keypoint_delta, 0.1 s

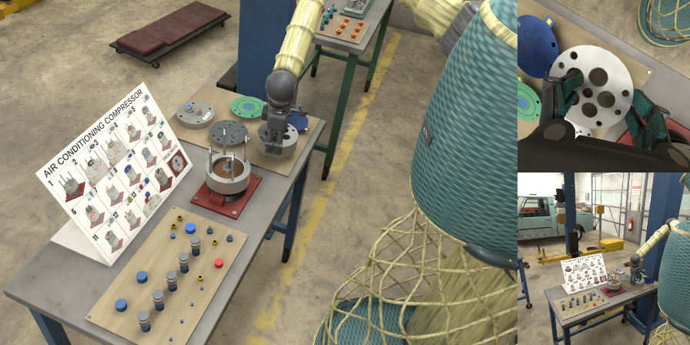R 118 914 1107, 4 98 20, -20 21 -96, 84. Camera 991, 5 69 72, 100 -7 0

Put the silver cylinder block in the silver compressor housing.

R492463497531500483494499513
